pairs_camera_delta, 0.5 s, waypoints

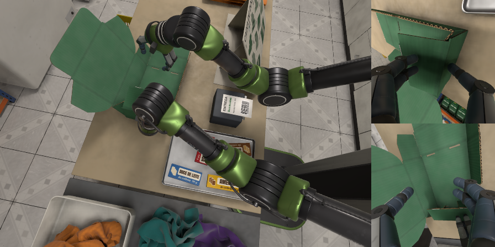R -104 -225 668, -26 16 95, 85 51 15, 72, tips 0 -45 145, 12 44 146, -12 44 147. L -115 -43 681, -10 -28 95, -25 94 25, 53, tips 0 35 145, 12 -35 147, -12 -34 146. Base. Camera 727, 5 -34 -94

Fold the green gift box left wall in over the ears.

R: position x=-77 y=-75 z=+0 rotation rx=+5.5 ry=-4.3 rz=+4.1 grip=+1 thumb thumb_x=+0 thumb_y=+0 thumb_z=+0 index index_x=+0 index_y=+0 index_z=+0 | L: position x=+0 y=+1 z=+3 rotation rx=-0.4 ry=-0.1 rz=-0.2 grip=-2 thumb thumb_x=+0 thumb_y=+0 thumb_z=+0 index index_x=+0 index_y=+6 index_z=-1 middle middle_x=+0 middle_y=+0 middle_z=+0 | base forward=+0 left=+0 turn_left=+0.0
